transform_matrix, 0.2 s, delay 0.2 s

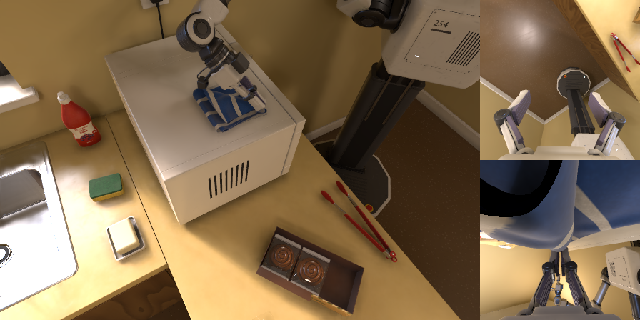R 513 -494 311, 7 73 -68, -100 3 -6, 2. L 564 247 400, 0 0 -100, 0 -100 0, 96. Camera 1034 -419 844, -54 -12 -84, -27 96 4
right matrix: 0.027 -0.997 0.066 0.513 -0.687 0.029 0.726 -0.494 -0.726 -0.064 -0.685 0.311; gripper: 0.002
left matrix: 1.000 0.000 -0.002 0.564 0.000 -1.000 0.001 0.247 -0.002 -0.001 -1.000 0.400; gripper: 0.096

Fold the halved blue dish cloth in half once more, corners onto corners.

right matrix: 0.029 -0.998 0.062 0.510 -0.686 0.025 0.727 -0.491 -0.727 -0.064 -0.684 0.312; gripper: 0.022
left matrix: 1.000 0.000 -0.001 0.564 0.000 -1.000 0.000 0.247 -0.001 0.000 -1.000 0.400
